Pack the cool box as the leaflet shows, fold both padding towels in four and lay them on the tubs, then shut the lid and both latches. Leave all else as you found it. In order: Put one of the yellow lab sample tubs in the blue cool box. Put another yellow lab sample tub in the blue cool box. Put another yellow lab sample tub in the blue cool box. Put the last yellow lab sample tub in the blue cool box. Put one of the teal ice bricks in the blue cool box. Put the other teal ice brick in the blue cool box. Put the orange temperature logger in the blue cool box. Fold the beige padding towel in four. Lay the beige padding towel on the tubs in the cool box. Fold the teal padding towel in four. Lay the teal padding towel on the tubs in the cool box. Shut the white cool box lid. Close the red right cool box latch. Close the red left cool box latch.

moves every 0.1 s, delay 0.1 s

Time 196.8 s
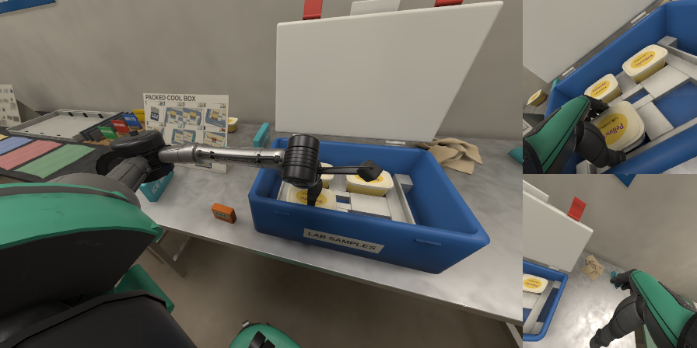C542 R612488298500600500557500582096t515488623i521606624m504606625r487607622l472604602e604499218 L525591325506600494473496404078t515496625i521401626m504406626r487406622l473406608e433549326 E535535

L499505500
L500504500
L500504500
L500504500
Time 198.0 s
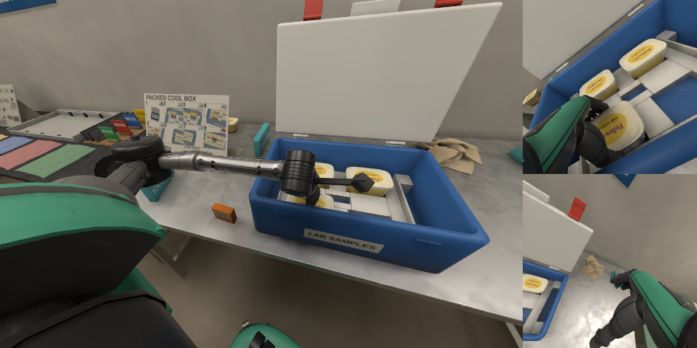C542 R612488298500600500557500582096t515488623i521606624m504606625r487607622l472604602e604499218 L526597325507600495471497404077t515495624i521401626m504406626r487406622l473406607e432552326 E535535

hold
hold
hold
hold
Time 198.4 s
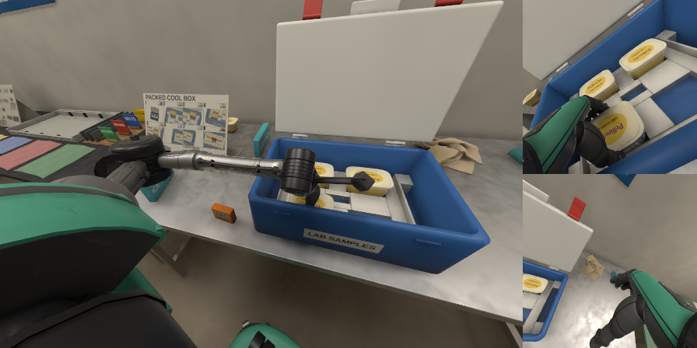C542 R612488298500600500557500582096t515488623i521606624m504606625r487607622l472604602e604499218 L525596325507600494471496404078t515495624i521401626m504406626r487406622l473407608e432551325 E535535

L501501501t499482499i500507501m500505500r500504500l500502501
Lt500495500i500502500m500502500r500501500l500501500
L501500501t500501500i500499500m500499500r500499500l500499500
L501500501i500498500m500498500r500498500l500498499
Lt500501500i500497500m500497500r500497500l500497499
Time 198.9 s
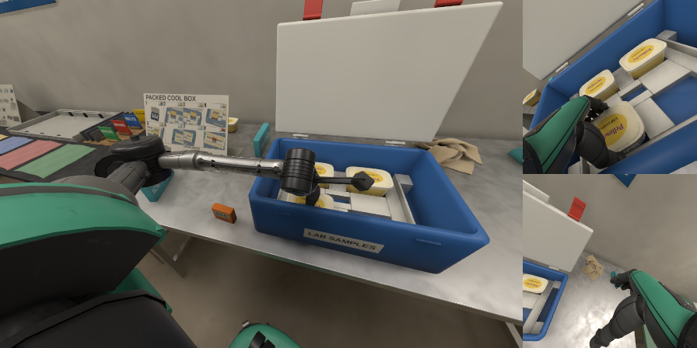C542 R612488298500600500557500582096t515488623i521606624m504606625r487607622l472604602e604499218 L526596326507600494471496404080t515498624i520401626m503406626r487406622l473407608e432551326 E535535

Li500498499m500497500r500497500l500495498
Lt500501500i500497499m500497500r500497500
Lm500499500
Lt501500501i500497499
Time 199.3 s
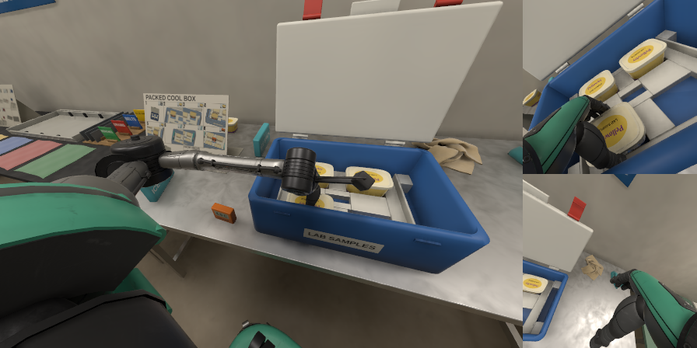C542 R612488298500600500557500582096t515488623i521606624m504606625r487607622l472604602e604499218 L526596326507600494471496404086t514501624i520398625m503402626r487402622l473403606e432551326 E535535

hold
L500499500
L499493500i501500500
L499485501i500501500
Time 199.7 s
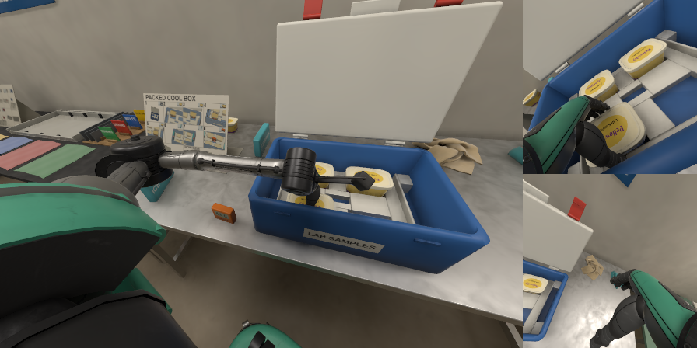C542 R612488298500600500557500582096t515488623i521606624m504606625r487607622l472604602e604499218 L526597326506600494471496404088t515502625i520397625m503402626r487401622l473402606e432551326 E535535

L500475501t500498500i500502501
L500469501500500501500i500502500
L501468501500500502500t500503500i500499499l500499500
L501469504499500503500t500505500i500501500m501499500
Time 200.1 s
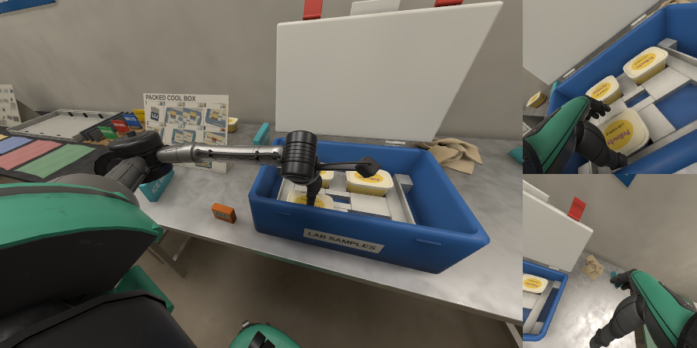C542 R612488298500600500557500582096t515488623i521606624m504606625r487607622l472604602e604499218 L525588326506600494471496404084t515501625i521400626m503402626r487401622l473402606e433549326 E535535

L501468506499500504500i500501500
L502467508499500504500i500501500r501499500l499498499e511484505
L503468509500500503500
L503470510500500503500
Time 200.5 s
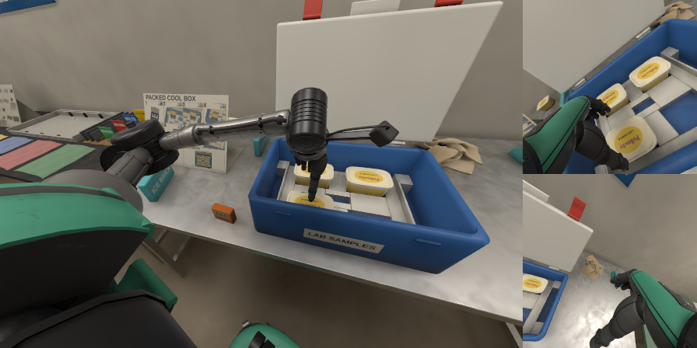C542 R612488298500600500557500582096t515488623i521606624m504606625r487607622l472604602e604499218 L526575328502600493472494404089t515506625i521402626m504401626r487401622l473403606e437544328 E535535

L503476508500500503500
L502482506
L502491503
L501496501500500500500
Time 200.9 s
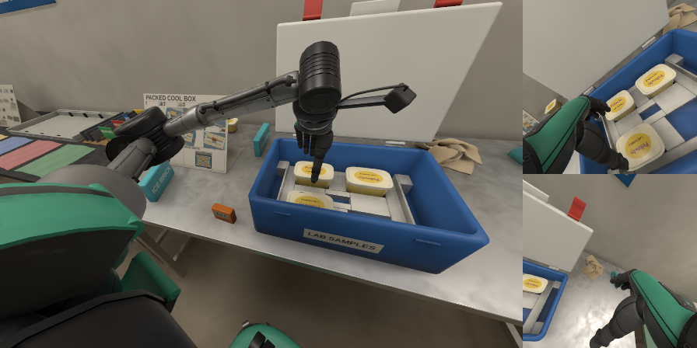C542 R612488298500600500557500582096t515488623i521606624m504606625r487607622l472604602e604499218 L527565332498600493472493404089t515506625i521402626m504401626r488400622l473403606e441539330 E535535

hold
hold
hold
R499495499 L500495499
R499489498e497489498 L500489499e503499498
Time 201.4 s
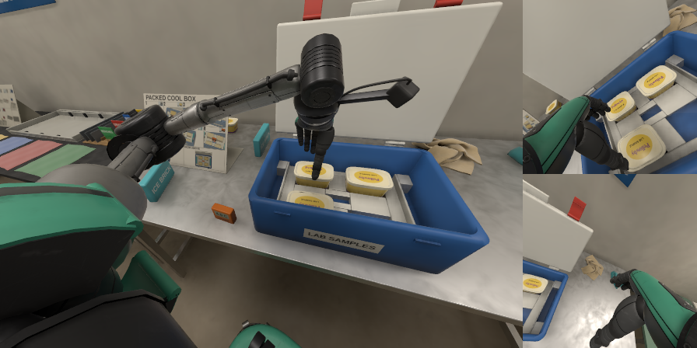C542 R612488298500600500557500582096t515488623i521606624m504606625r487607622l472604602e604499218 L527564332498600493472493404089t515506625i521402626m504401626r488400622l472402606e441539330 E535535

R498482498e496481496 L500482499e503495495
R498476498501500499500e496475495 L499477499e502489493
R499473498e494473497 L499474498501500500500e502485493
R500470499e491470499 L499470499e504484494
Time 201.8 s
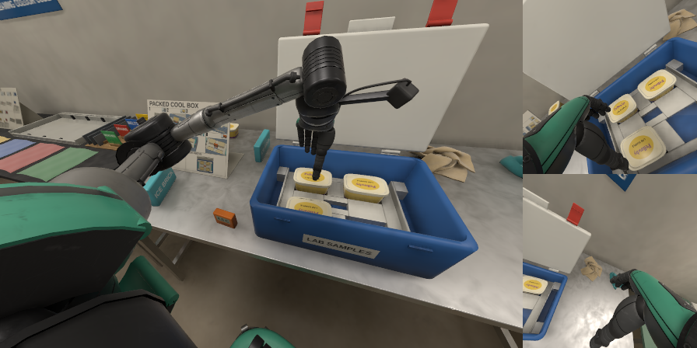C541 R613488299500600500557500582096t515488623i521606624m504606625r487607622l472604602e604499219 L529563334498600493472493404089t515506625i521402626m504401626r488400622l472402606e444543330 E535535

R500473501e492472499 L500473500e503483495
R500478501e494475498 L500478501e502484495
R500481501e496479498 L501481500e501485495
R500480500e496478498 L500480500e501484495
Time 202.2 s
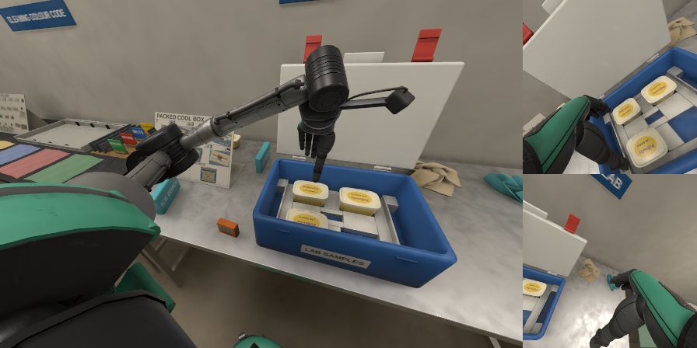C539 R616487302500600500557500582096t515488623i521606624m504606625r487607622l472604602e603498222 L531563337498600494472493404089t515506625i521402626m504401626r488400622l472402606e448547332 E535535

R500479500e496477498 L500479500e501484495
R501479500e496477498 L500478499e501484495
R501479500e496477499 L500479500e501483495
R501480500e497478499 L500480501e501484496
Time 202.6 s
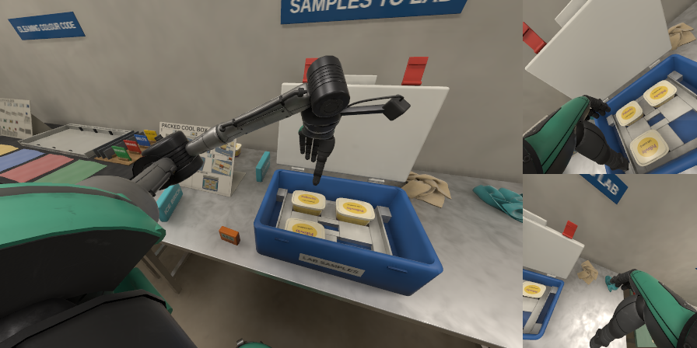C538 R618488305500600500557500582096t515488623i521606624m504606625r487607622l472604602e603498223 L533564339498600494471493404089t515506625i521402626m504401626r488400622l472402606e451550332 E535535

R500481501e497479499 L500481500e502485496
R500480501e497478500 L500480500e502485496
R500481501e498479499 L500481500e502486496
R500482500500500501500e498479499 L500482500e503487496
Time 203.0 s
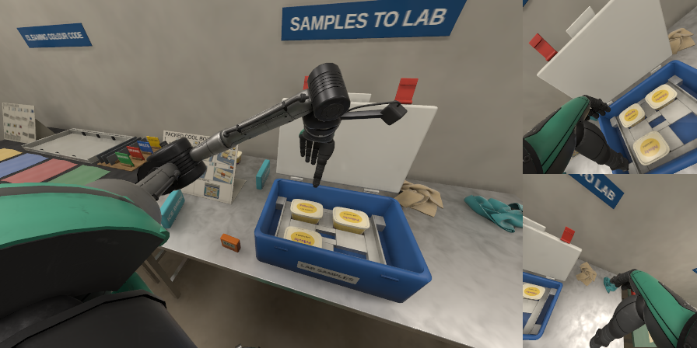C537 R619489307501600500557500582096t515488623i521606624m504606625r487607622l472604602e603498225 L534564341498600494471493404089t515506625i521402626m504401626r488400622l472402606e452552332 E535535

R500483500e499480499 L500483500499500500500e503489496
R501486500e501482498 L500486500e503491495
R501491501e503488497 L501492500e503496495
Le503502496
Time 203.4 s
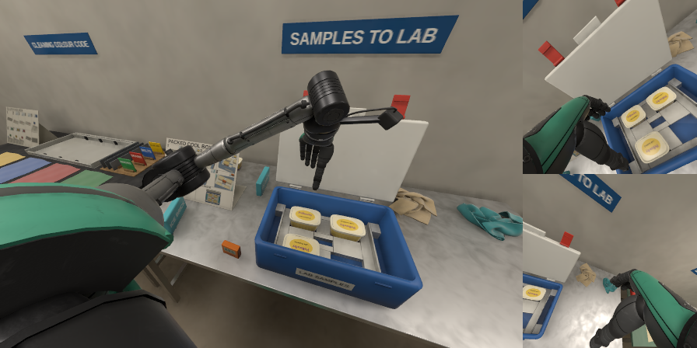C536 R620491308500600500557500582096t515488623i521606624m504606625r487607622l472604602e603499226 L535566343498600493471492405089t515506625i521402626m504401626r488400622l472402606e455557332 E535535

L500500500
hold
R500499500
hold
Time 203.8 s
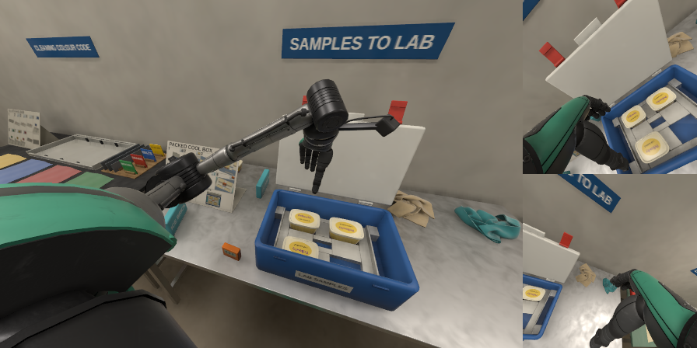C536 R621493309500600500557500582096t515488623i521606624m504606625r487607622l472604602e604500225 L536568343498600493471492404089t515506625i521402626m504401626r488400622l472402606e455560331 E535535

B499501498
B498506492
B495513483
B492520472
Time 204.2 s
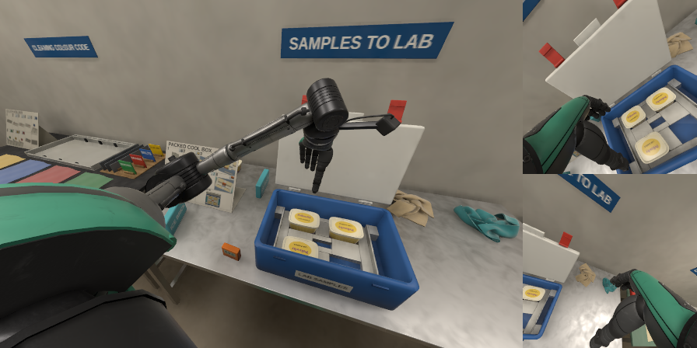C536 R621493309499600500557500582096t515488623i521606624m504606625r487607622l472604602e603500225 L536568343498600493471492404089t515506625i521402626m504401626r488400622l472402606e455559331 E535535

B489527463
B487533454
B485539447
B483543441
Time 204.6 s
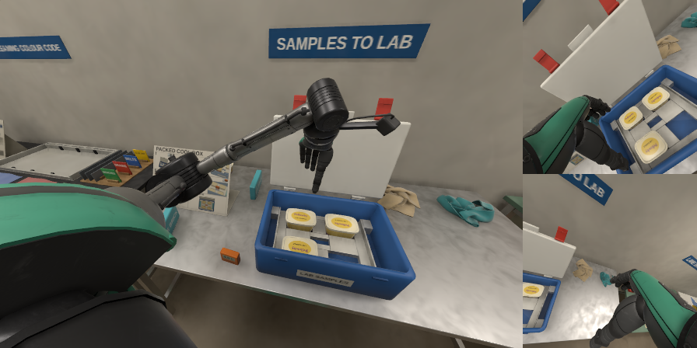C536 R621493309499600500557500582096t515488623i521606624m504606625r487607622l472604602e604500225 L536568343498600493471492405089t515506625i521402626m504401626r488400622l472402606e455559331 E535535

B483546436
B482548433
B482549433
B482549434
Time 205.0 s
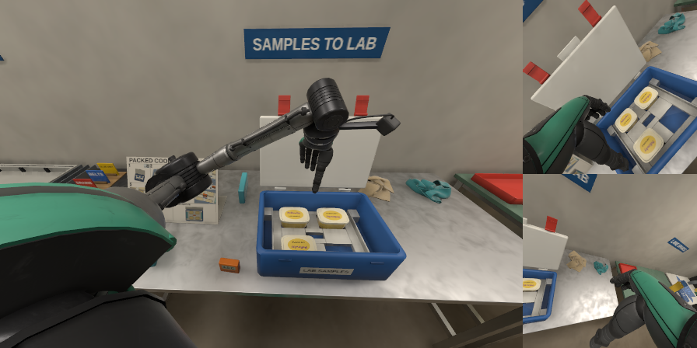C536 R621492309500600500557500582096t515488623i521606624m504606625r487607622l472604602e604500226 L536568343498600493471492404089t515506625i521402626m504401626r488400622l472402606e455559332 E535535

B483547436
B483544439
B485539445
B487534452
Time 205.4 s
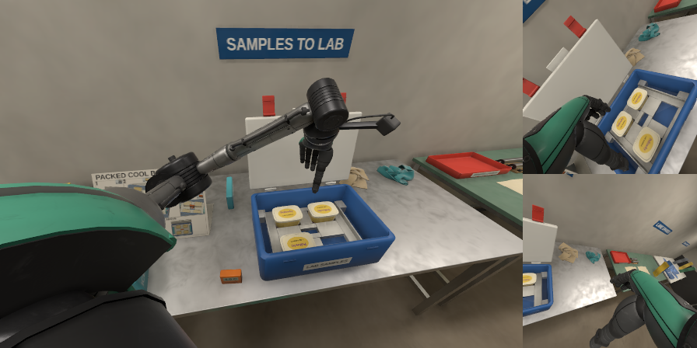C536 R621492309500600500557500582096t515488623i521606624m504606625r487607622l472604602e605500225 L536568343498600493471492404089t515506625i521402626m504401626r488400622l472402606e456559331 E535535

B489528461
B491522470
B494515480
B497507490
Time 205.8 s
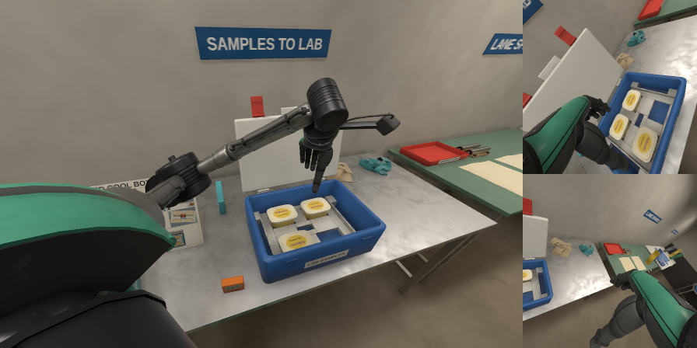C536 R621492309500600500557500582096t515488623i521606624m504606625r487607622l472604602e605500225 L536568343498600493471492404089t515506625i521402626m504401626r488400622l472402606e456559331 E535535

hold
B499500499
B499502498
B499503496
